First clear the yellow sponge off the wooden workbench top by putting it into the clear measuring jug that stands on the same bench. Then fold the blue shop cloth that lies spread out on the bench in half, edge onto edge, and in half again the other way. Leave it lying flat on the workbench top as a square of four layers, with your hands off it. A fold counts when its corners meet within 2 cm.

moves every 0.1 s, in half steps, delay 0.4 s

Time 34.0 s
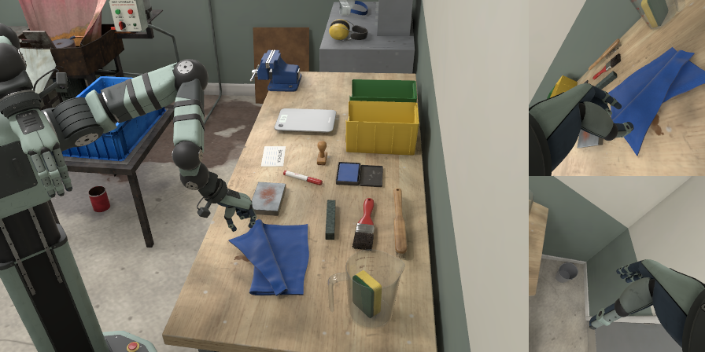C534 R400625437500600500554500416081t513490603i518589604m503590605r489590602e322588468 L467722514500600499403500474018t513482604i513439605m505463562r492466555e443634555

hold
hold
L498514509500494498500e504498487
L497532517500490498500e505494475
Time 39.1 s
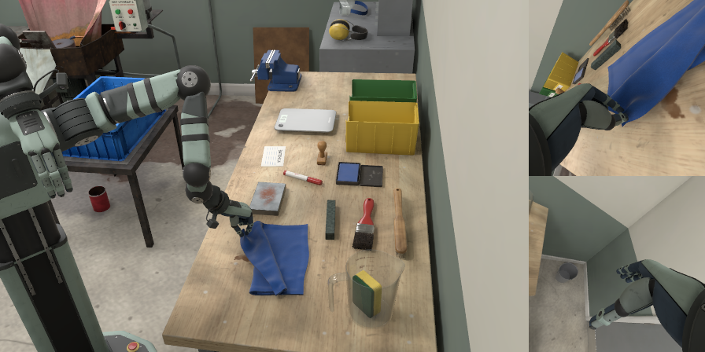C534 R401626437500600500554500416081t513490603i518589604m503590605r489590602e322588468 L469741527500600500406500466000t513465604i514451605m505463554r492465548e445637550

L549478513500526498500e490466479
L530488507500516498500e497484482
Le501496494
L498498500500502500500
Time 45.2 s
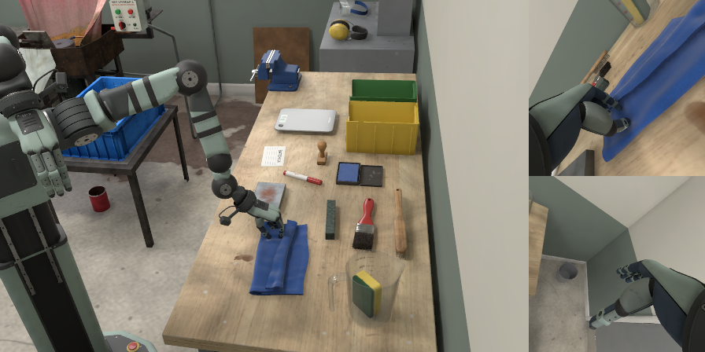C534 R400625437500600500554500416081t513490603i518589604m503590605r489590602e322588468 L489744524514599498402514513016t512478604i512435606m506464562r492466555e444635553

L497508505
L499506504t501504499
L498504502t500499500
L498504502t500496501
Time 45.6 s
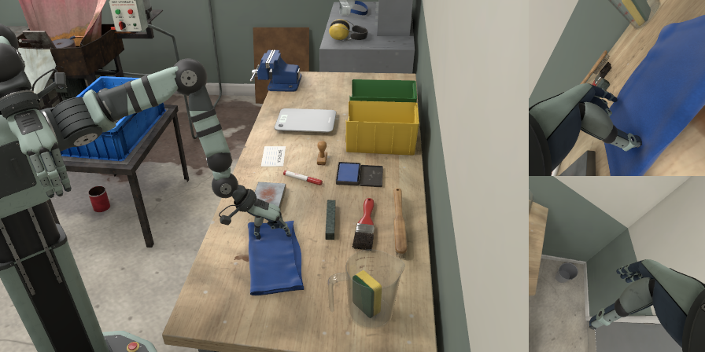C534 R400625437500600500554500416081t513490603i518589604m503590605r489590602e322588468 L489744524513599498402514513056t513509602i513419605m506463562r492466555e443634553

L500504502t501493502
L504502501t502491502
L506502501t502489502
L506502501t502488502
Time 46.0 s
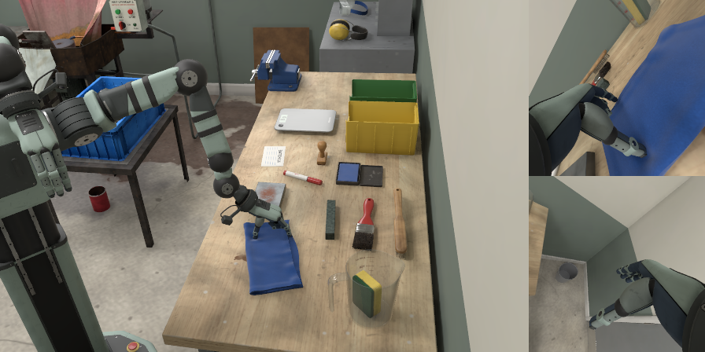C534 R400625437500600500554500416081t513490603i518589604m503590605r489590602e322588468 L490744524513599498402513513061t513515601i513419605m506463562r492466555e443635553

L506502501t503489501
L506502501t503491501
L506502501t503493500
L506502501t502495500
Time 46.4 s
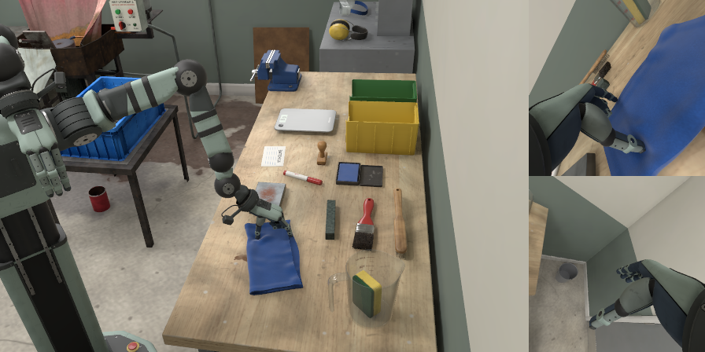C534 R400625437500600500554500416081t513490603i518589604m503590605r489590602e322588468 L490744524513599498402513513056t514510602i513419605m506463562r492466555e444635553

L506502501
L504502501t500499501
L504502501t498500501
L504500501t498500501
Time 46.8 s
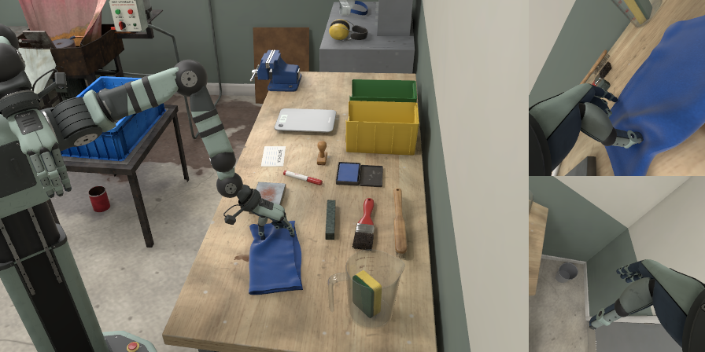C534 R400625437500600500554500416081t513490603i518589604m503590605r489590602e322588468 L492744524513599498402513513047t517500604i513419605m506463562r492466555e444635553

L504502501t498499501
L504502501t498499501
L505500503
L507498503
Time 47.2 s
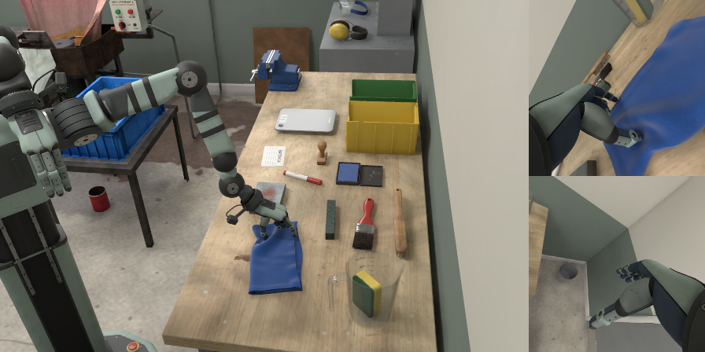C534 R400625437500600500554500416081t513490603i518589604m503590605r489590602e322588468 L493744524513599498402513513047t518500604i513419605m506463562r492466555e444635553

L508480500t498496500
L508464500
L504468499t498498500
Lt498501500
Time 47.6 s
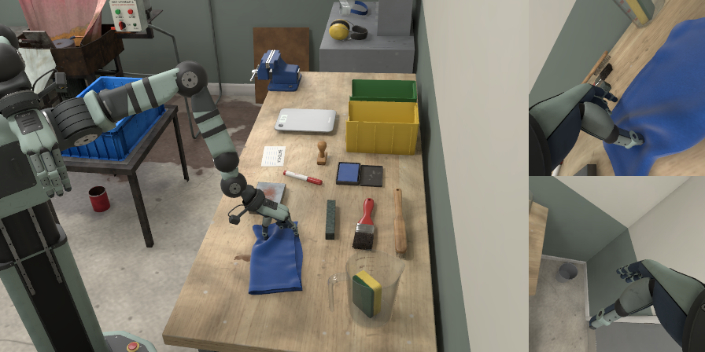C534 R400625437500600500554500416081t513490603i518589604m503590605r489590602e322588468 L495743524513599498402513513050t517504604i513419605m506463562r492466555e444636553

L496494501t498502500
hold
L498494500t499497500i500503500
L503476504t499493500i499507500
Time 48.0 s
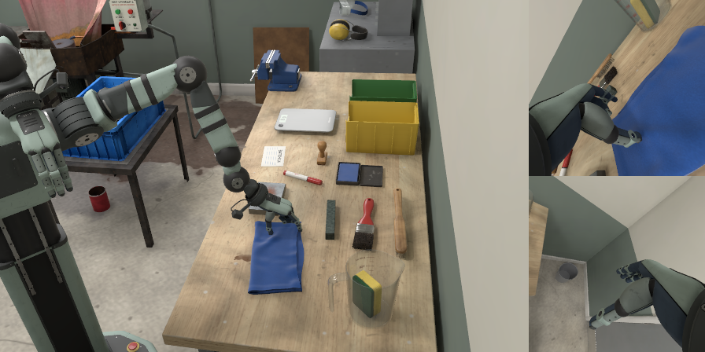C534 R400625437500600500554500416081t513490603i518589604m503590605r489590602e322588468 L497739524513599498402514513046t515500604i513419605m506463562r492466555e443631552

L503458506500502500500t500490500i500509500
L501462506502512500500t500489500i500510500
L499478506502522502500t500489500i500511500
L497488507502530502500t500491500i500506500e496494509
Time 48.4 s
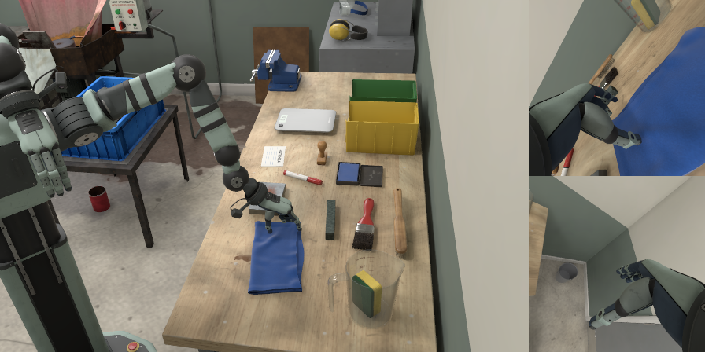C534 R400625437500600500554500416081t513490603i518589604m503590605r489590602e322588468 L497738524514599498402514513047t513501604i513420605m506463562r492466555e443631552

L499492506502534502500t500498500i500505500e498500511
L499492506502534502500t500499500i500503500e500502508
L497492505502536502500i500502500e499502506
L497492505502536502500t501493499i501508499m500500499r500500499e501506506
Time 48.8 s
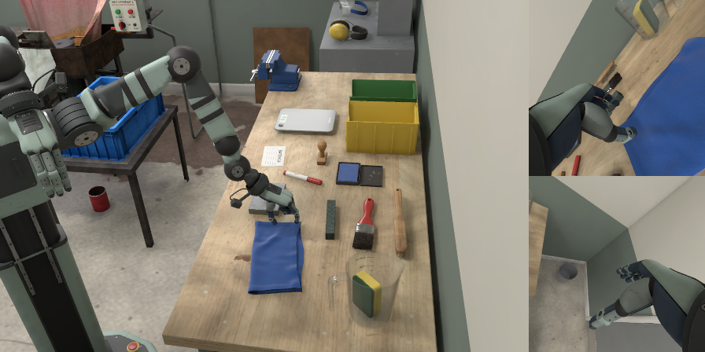C534 R400625437500600500554500416081t513490603i518589604m503590605r489590602e322588468 L498732525513599498403513521029t513489604i513432605m506463562r492466555e441624551

L497492505504536501500t500498500i500501500m499500500r500500501e501508506
L495492507504534501500t500494499i500505499r500500499
L495492507503534504500t499502501i499497501m500500501r500500501
L497492507503536504500
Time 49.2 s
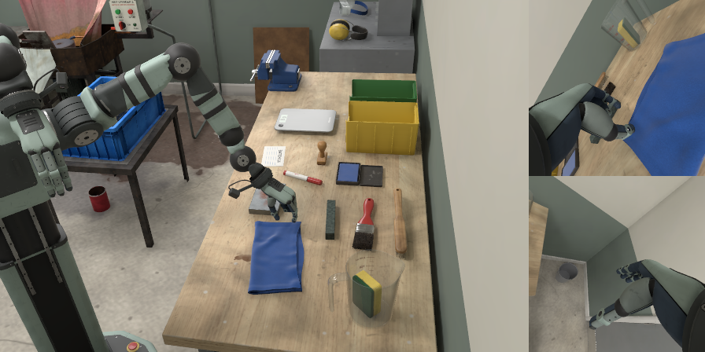C534 R400625437500600500554500416081t513490603i518589604m503590605r489590602e322588468 L498730526511599496413511549022t513485604i513437605m506463562r492466555e440624553

L497494507502536502500
L495494505502534502500t500501500i500499500
L495492507502534502500
L497492507502534502500
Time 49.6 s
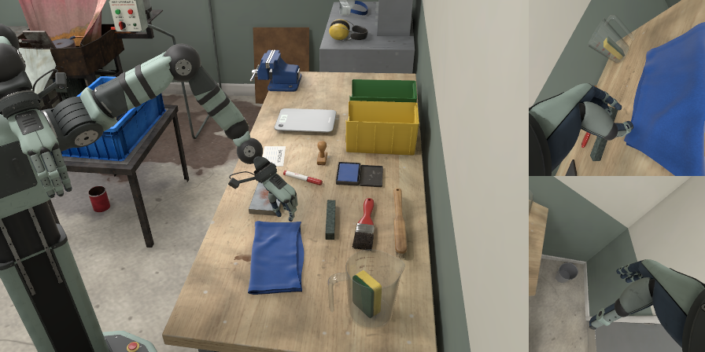C534 R400625437500600500554500416081t513490603i518589604m503590605r489590602e322588468 L498729527508600497427508567016t513481604i513441605m505463562r492466555e440625553

L495494507503534504500
L495494505503536504500
L497492505502534502500
L495492507502534502500
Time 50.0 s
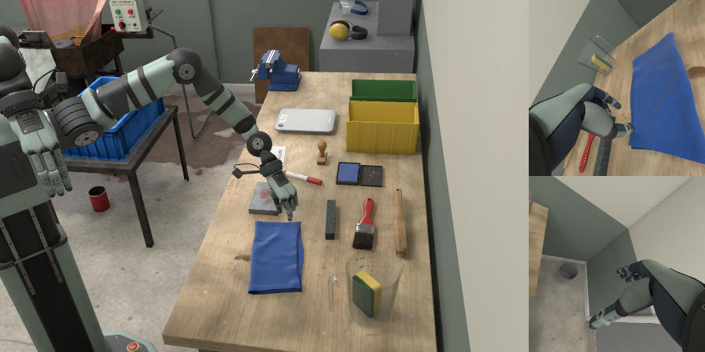C534 R400625437500600500554500416081t513490603i518589604m503590605r489590602e322588468 L497728528506600497447506585020t512483605i512438606m505463562r492466556e441628554

L495492507502536502500
L495494507503536504500
L495492507503534504500
L495492507502534502500
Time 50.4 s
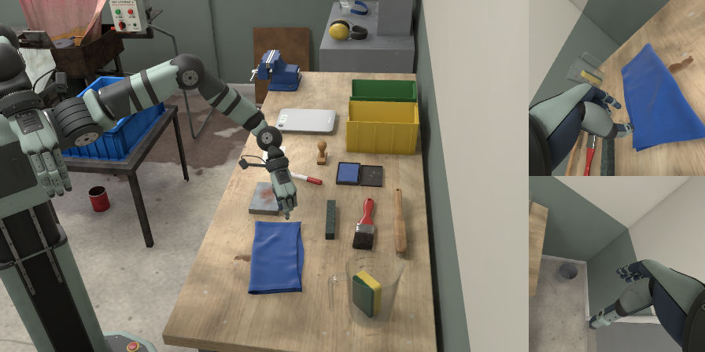C534 R400625437500600500554500416081t513490603i518589604m503590605r489590602e322588468 L497727529503600497471503596021t512483605i513438605m505463562r492466556e442632556

L495492505502532502500
L494494503502520500500
hold
L494496501
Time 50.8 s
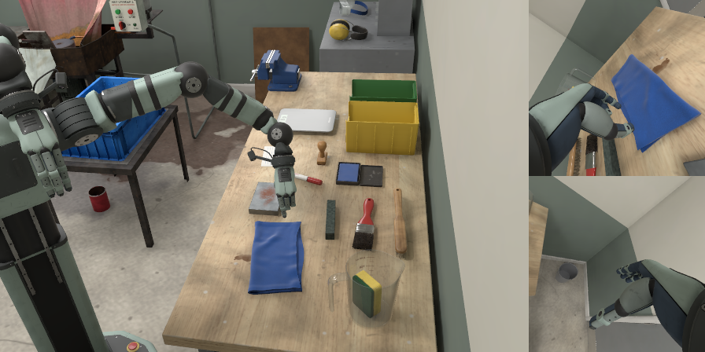C534 R400625437500600500554500416081t513490603i518589604m503590605r489590602e321588468 L497726531501600499497501600021t512483605i513438605m505463562r492466556e443639557

hold
hold
hold
L494498499
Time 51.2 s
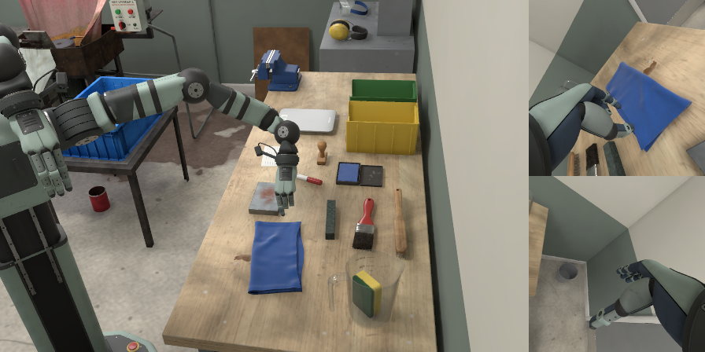C534 R400625437500600500554500416081t513490603i518589604m503590605r489590602e321588468 L497725531500600500513500599021t512483605i513438605m505463562r492466556e444642558

L492496500
hold
L494496499500500500500
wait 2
L490518502500498500500
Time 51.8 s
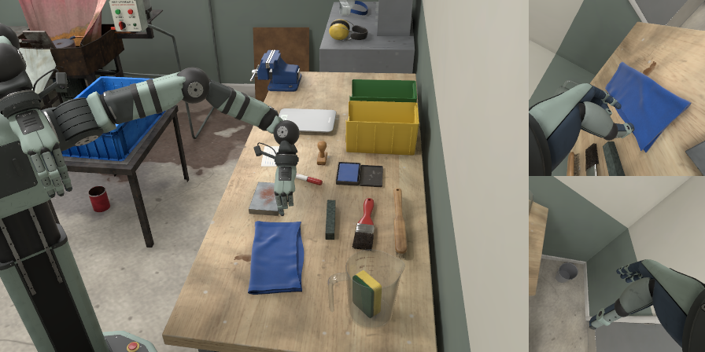C534 R400625437500600500554500416081t513490603i518589604m503590605r489590602e321588468 L497725531500600500512500599021t512483605i513438605m505463562r492466556e444642558

L484540503500494500500
L480556504500492500500
L478562504500492500500
L483554505500494498500
L488540502500496498500
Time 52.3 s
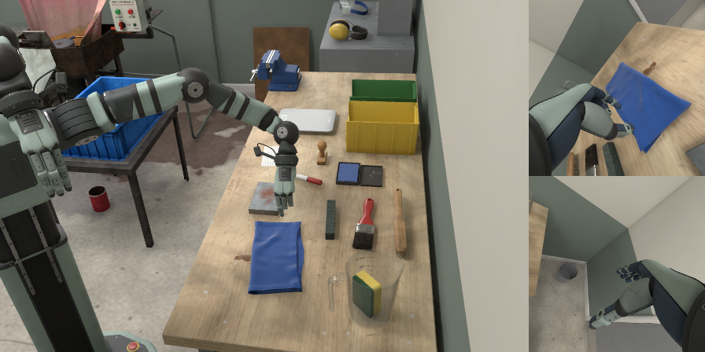C534 R400625437500600500554500416081t513490603i518589604m503590605r489590602e321588468 L496727531500600500512500599021t512483605i513438605m505463562r492466556e444643558

L492532501
L494526501
L496512501
hold
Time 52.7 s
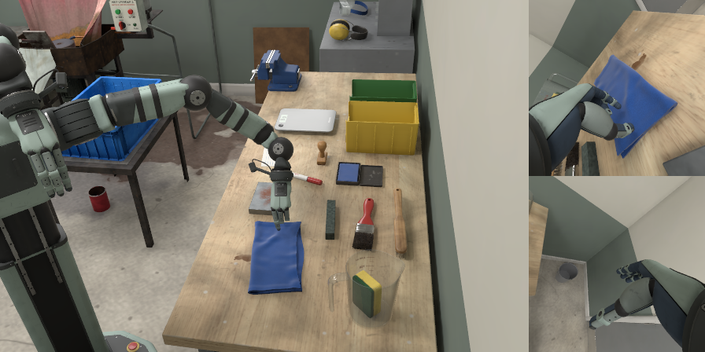C534 R400625437500600500554500416081t513490603i518589604m503590605r489590602e322588468 L493739532500600500506500600021t512483605i513438605m505463562r492466556e444648558

hold
hold
Lt500498500i500502500
Lt500495500i500505500
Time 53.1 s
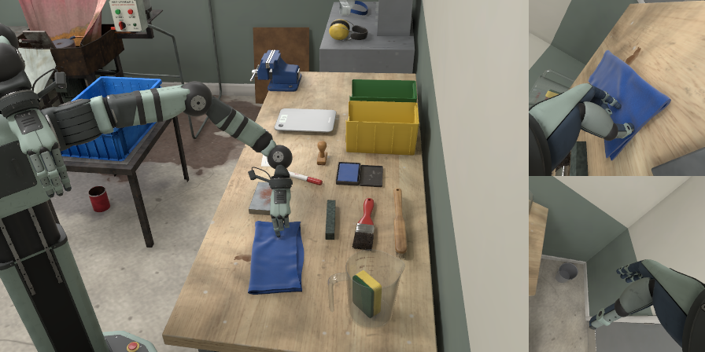C534 R400625437500600500554500416081t513490603i518589604m503590605r489590602e322588468 L493745532500600500506500600021t513484605i513438605m505463562r492466556e444653559

hold
Lt500495500i500505500
Lt500495500i500506500
Lt500494500i500506500
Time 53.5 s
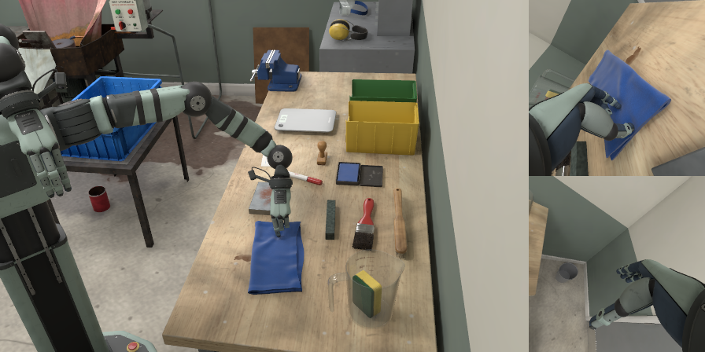C534 R400625437500600500554500416081t513490603i518589604m503590605r489590602e322588468 L493745532500600500506500600020t513484605i513438605m505463562r492466556e444653559

Li501507500
Lt500494500i501508500
Lt500494499i501508499
Lt500493499i501509499
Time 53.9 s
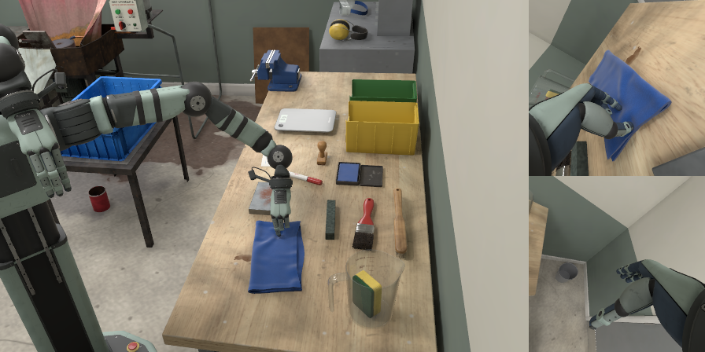C534 R400625437500600500554500416081t513490603i518589604m503590605r489590602e322588468 L493745532500600500506500600016t513481605i512442606m505463562r492466556e444653559

Lt500493499i501508499
Li501507500
Lt500495500i500502499
Lt500494498i501508497r500500499
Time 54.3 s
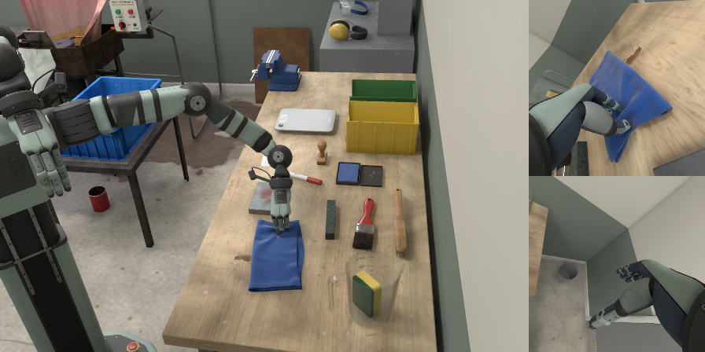C534 R400625437500600500554500416081t513490603i518589604m503590605r489590602e322588468 L493745532501600500506500600008t513477605i513449606m505463562r492466556e444653559

Lt501486496i503516494m500500498r500500497
Lt502479492i504523490m500500497
Lt502479492i504522490
Lm500500497r500500498
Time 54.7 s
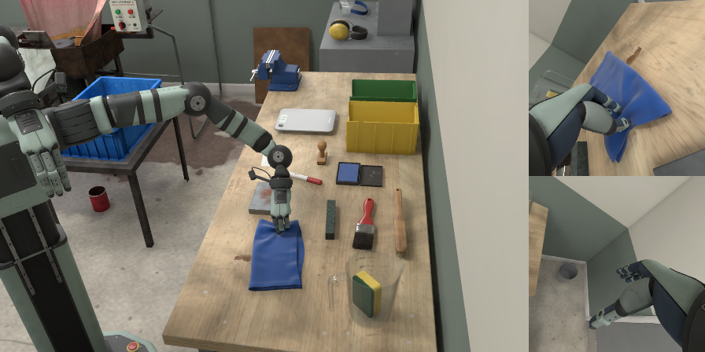C534 R400625437500600500554500416081t513490603i518589604m503590605r489590602e322588468 L493744532501600500506500600004t512474605i513451606m505463562r492466556e444653559

L492504501r500500498
Lm500500497r500500498
Lr500500498
L492500500m500500497r500500498
L492482491r500500498
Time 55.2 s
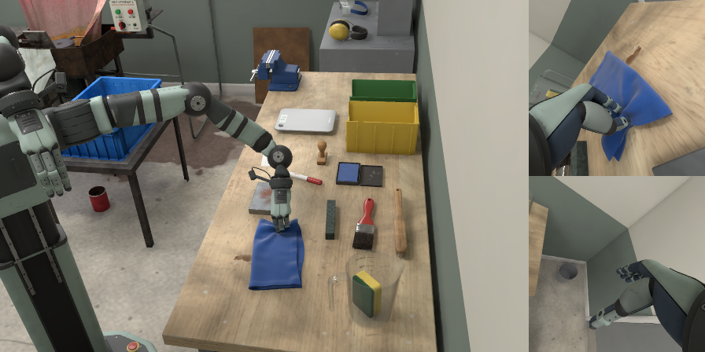C534 R400625437500600500554500416081t513490603i518589604m503590605r489590602e322588468 L493745532501600500506500600000t512472604i514455605m505463558r492466552e444653559

L492460481m500500498r500499498
L493440465m500500498r500499498
L490430449m500499498
L487440433r500499499
L488456427e500460469
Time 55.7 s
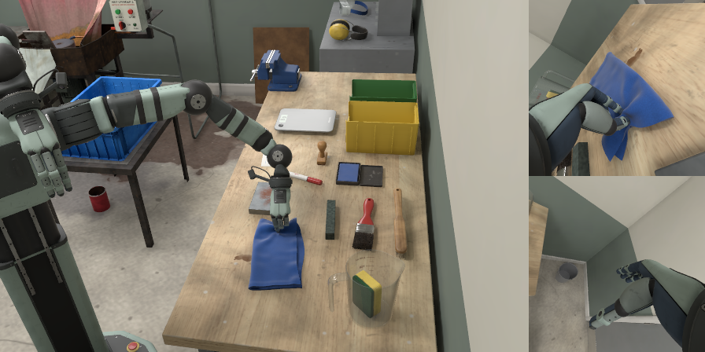C534 R400626437500600500554500416081t513490603i518589604m503590605r489590602e322588468 L493743531500600500505500600000t512472604i514455605m505463555r492466549e444651559

L492472434r500499499e499474474
L493482452
L496492476
L497494493
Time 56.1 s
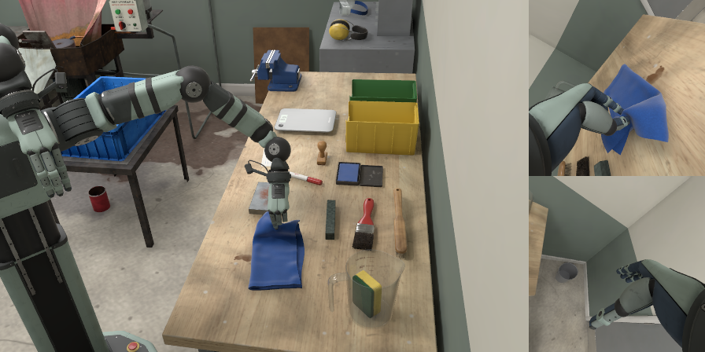C534 R400625437500600500554500416081t513490603i518589604m503590605r489590602e321588468 L491730517500600500506500600000t512471604i514455605m505462553r492465547e445636550

hold
hold
hold
hold
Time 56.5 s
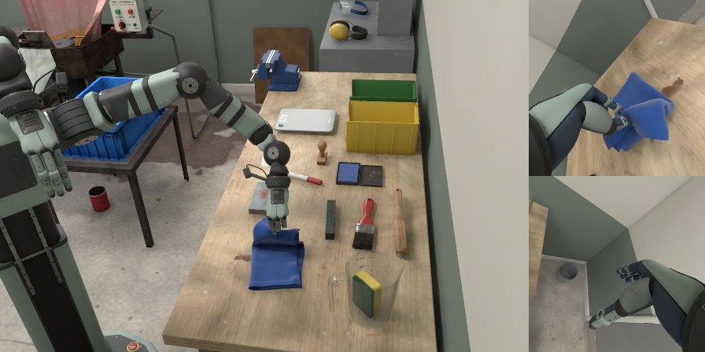C534 R400625437500600500554500416081t513490603i518589604m503590605r489590602e322588468 L491728510500600500505500600000t512471604i514455605m505462553r492464547e445634547

hold
hold
L495506483
L493512461
L492518445
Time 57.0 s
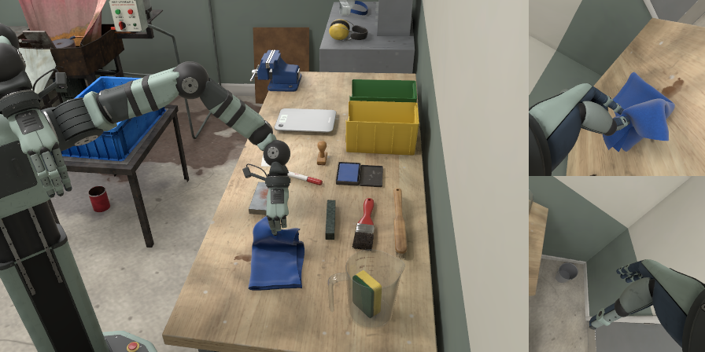C534 R400625437500600500554500416081t513490603i518589604m503590605r489590602e321588468 L491727510500600500506500600000t512471604i514455605m505462553r492464547e445633547

L492522436500502500500
L493526440
L493528450
L493528465
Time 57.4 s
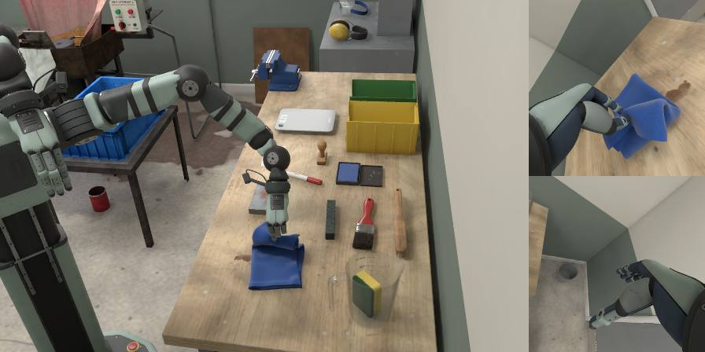C534 R400625438500600500554500416081t513490603i518589604m503590605r489590602e321588468 L490730505500600500506500600000t512471604i514455605m505462553r492464547e445635544

L493524475
L495512487
hold
hold
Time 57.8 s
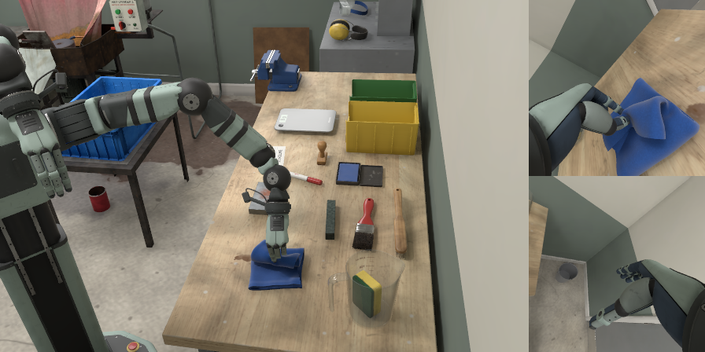C534 R400625437500600500554500416081t513490603i518589604m503590605r489590602e321588468 L489736493499600500507500600000t512471604i514455605m505462553r492464547e447640537

L496498501
hold
hold
L496496499t502489496i502511495m500500502r500501502
L496494499t501504500i500493500m500501503r500501504
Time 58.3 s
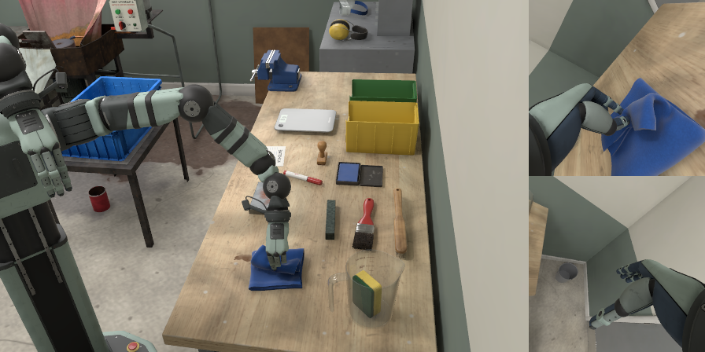C534 R400625437500600500554500416081t513490603i518589604m503590605r489590602e321588468 L489739490500600500507500600000t512471604i514455605m505462553r492464547e447643534

L497492496t500514501i499481500m500501508r500500506
Lt500516501i498480500m500501504r500500506
L496494499t500513500i499485499r500501504
L496494499t500506500i499495500m500500503r500501503
L495494497i500499500
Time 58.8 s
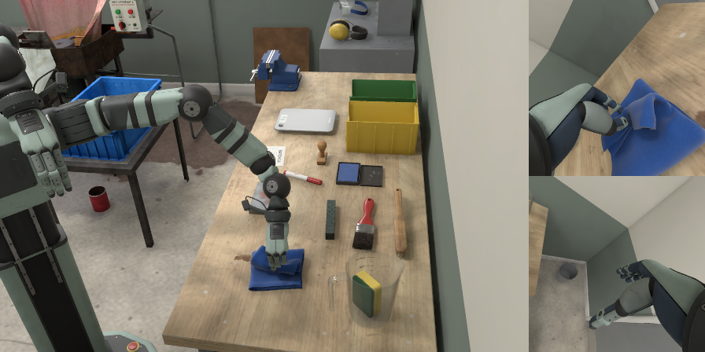C534 R400625437500600500554500416081t513490603i518589604m503590605r489590602e321588468 L489739490500600500507500600004t513473604i514451605m505463555r492465550e447643534

L495494497
L496494499t500499500
L496494499
L496494499
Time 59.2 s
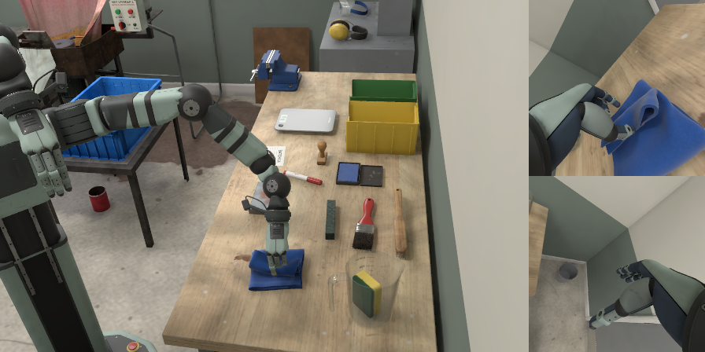C534 R400625437500600500554500416081t513490603i518589604m503590605r489590602e321588468 L489738489500600500507500600026t513488605i512434605m505463560r492466555e447642534

L495494497
L495494497
L498494498
hold
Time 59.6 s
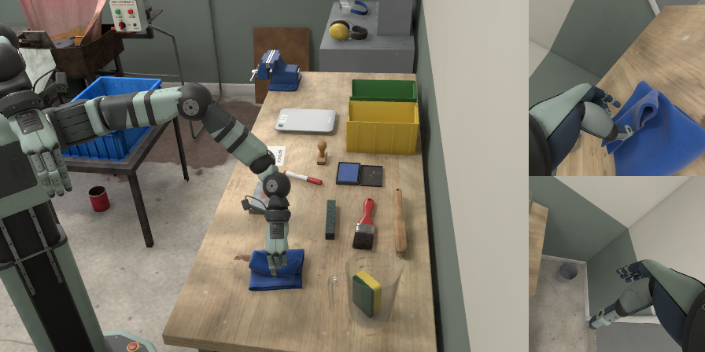C534 R400625437500600500554500416081t513490603i518589604m503590605r489590602e321588468 L489737488500600500507500600026t513487605i513434605m505463562r492466555e447642534

L496496501
hold
hold
hold
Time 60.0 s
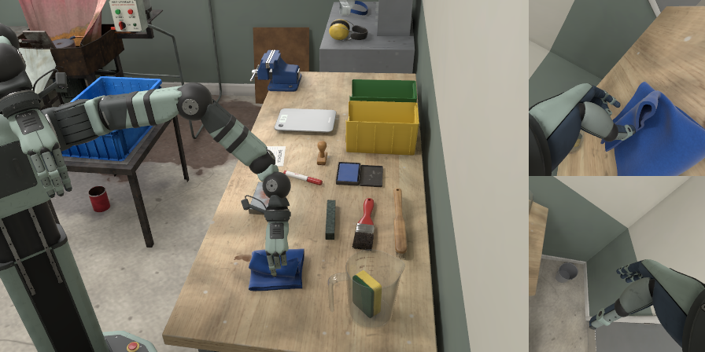C534 R400625437500600500554500416081t513490603i518589604m503590605r489590602e321588468 L489736488500600500507500600026t513487605i513434605m505463562r492466555e447641533

hold
L495496483
L494496467
L494494456
L494490458
